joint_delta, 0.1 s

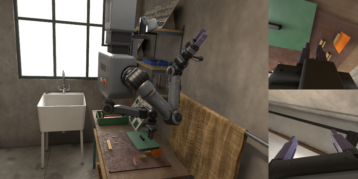R joints 42 7 -21 136 49 -5 -39, 395 -308 962, 26 -46 85, 53 80 27, 94. L joints -6 4 -31 100 4 -93 27, 348 74 129, 0 1 -100, 1 -100 -1, 22. Torso joints 666. Base. Camera -411 -1240 914, 39 89 -25, 92 -38 8

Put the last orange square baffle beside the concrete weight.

L545469438445498503519500 B500500500
